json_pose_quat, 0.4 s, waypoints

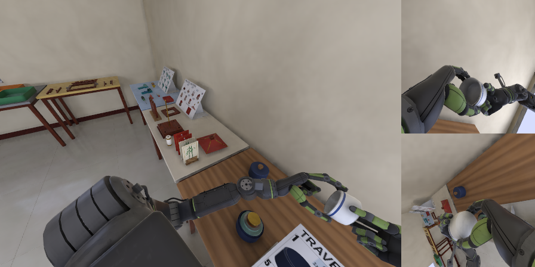R 459 -110 318, 1 100 -1, 50 -2 -86, 70, tips 15 2 125, 23 87 126, 6 87 125, -10 41 57, -22 42 52. L 459 -78 321, 0 -100 0, -87 0 -50, 75, tips 16 -1 124, 24 -91 125, 6 -91 125, -10 -43 56, -22 -42 51. Base. Camera 85 58 693, 56 55 -61, 70 -72 0
{"right": {"position": [0.459, -0.110, 0.318], "rotation": [0.677, -0.688, -0.181, -0.186], "gripper": 0.070, "thumb": [0.015, 0.002, 0.125], "index": [0.023, 0.087, 0.126], "middle": [0.006, 0.087, 0.125], "ring": [-0.010, 0.041, 0.057], "little": [-0.022, 0.042, 0.052]}, "left": {"position": [0.459, -0.078, 0.321], "rotation": [0.355, 0.354, -0.613, 0.611], "gripper": 0.075, "thumb": [0.016, -0.001, 0.124], "index": [0.024, -0.091, 0.125], "middle": [0.006, -0.091, 0.125], "ring": [-0.010, -0.043, 0.056], "little": [-0.022, -0.042, 0.051]}, "base": [0.000, 0.000, 0.000]}

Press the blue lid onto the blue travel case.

{"right": {"gripper": 0.055, "thumb": [0.016, 0.022, 0.125], "index": [0.023, 0.077, 0.126], "middle": [0.006, 0.077, 0.124], "ring": [-0.011, 0.042, 0.057], "little": [-0.022, 0.042, 0.051]}, "left": {"position": [0.467, -0.020, 0.325], "gripper": 0.095, "thumb": [0.016, 0.007, 0.124], "index": [0.024, -0.102, 0.125], "middle": [0.006, -0.101, 0.125], "ring": [-0.010, -0.039, 0.062], "little": [-0.021, -0.040, 0.058]}}
